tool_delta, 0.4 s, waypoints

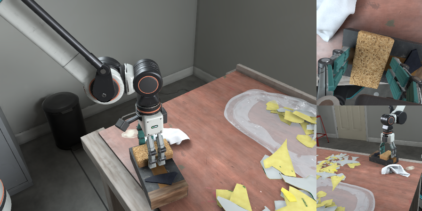R -35 553 529, 0 100 -1, 35 -1 -94, 85. Camera 629, -1 59 81, 100 2 0

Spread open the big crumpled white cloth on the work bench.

R508477459500501500497
